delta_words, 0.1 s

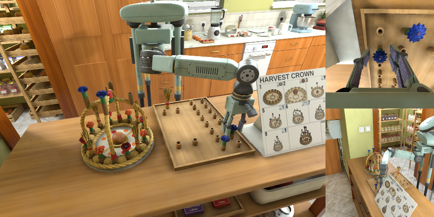R 271 466 555, 0 100 0, -97 0 -23, 51. Base. Camera 522, -2 54 84, 100 4 0

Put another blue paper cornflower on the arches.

R near 2 close 3 B500500500
